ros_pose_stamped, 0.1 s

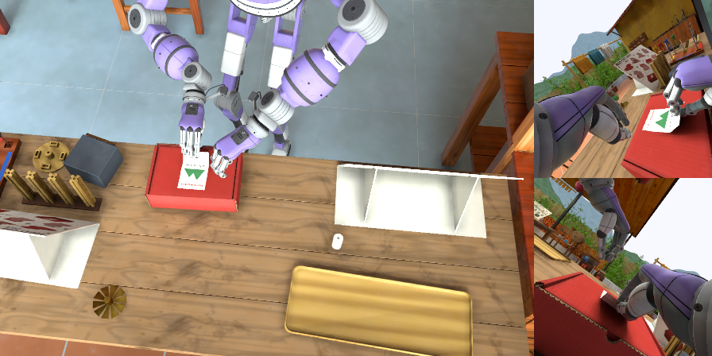R 570 53 885, 62 17 -76, 72 25 65, 0, tips 15 43 124, 21 54 125, 4 53 125, -12 48 120. L 612 158 943, 31 -21 -93, -78 50 -38, 5, tips 15 -37 125, 21 -56 125, 4 -57 125, -13 -58 122. Base. Camera 1214 541 2142, -45 -19 -88, -36 93 -2
right_pose: {position: {x: 0.5698, y: 0.0527, z: 0.8848}, orientation: {x: 0.550, y: 0.761, z: 0.267, w: 0.217}}
right_gripper: {position: 0.0000}
right_thumb: {thumb_x: 0.0155, thumb_y: 0.0433, thumb_z: 0.1238}
right_index: {index_x: 0.0206, index_y: 0.0539, index_z: 0.1248}
right_middle: {middle_x: 0.0043, middle_y: 0.0531, middle_z: 0.1251}
right_ring: {ring_x: -0.0116, ring_y: 0.0482, ring_z: 0.1204}
left_pose: {position: {x: 0.6119, y: 0.1581, z: 0.9426}, orientation: {x: -0.470, y: 0.862, z: -0.169, w: 0.090}}
left_gripper: {position: 0.0048}
left_thumb: {thumb_x: 0.0152, thumb_y: -0.0369, thumb_z: 0.1247}
left_index: {index_x: 0.0211, index_y: -0.0564, index_z: 0.1251}
left_middle: {middle_x: 0.0040, middle_y: -0.0571, middle_z: 0.1254}
left_ring: {ring_x: -0.0127, ring_y: -0.0576, ring_z: 0.1220}
base: {forward: 0.0000, left: 0.0000, turn_left: 0.000}

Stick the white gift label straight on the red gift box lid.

right_pose: {position: {x: 0.5698, y: 0.0525, z: 0.8845}, orientation: {x: 0.550, y: 0.761, z: 0.267, w: 0.217}}
right_thumb: {thumb_x: 0.0173, thumb_y: 0.0614, thumb_z: 0.1159}
right_index: {index_x: 0.0200, index_y: 0.0424, index_z: 0.1200}
right_middle: {middle_x: 0.0047, middle_y: 0.0472, middle_z: 0.1222}
right_ring: {ring_x: -0.0119, ring_y: 0.0476, ring_z: 0.1203}
left_pose: {position: {x: 0.6319, y: 0.1291, z: 0.9256}, orientation: {x: -0.470, y: 0.862, z: -0.169, w: 0.090}}
left_gripper: {position: 0.0049}
left_thumb: {thumb_x: 0.0153, thumb_y: -0.0362, thumb_z: 0.1239}
left_index: {index_x: 0.0211, index_y: -0.0565, index_z: 0.1251}
left_middle: {middle_x: 0.0041, middle_y: -0.0573, middle_z: 0.1252}
base: {forward: -0.0001, left: 0.0000, turn_left: 0.000}
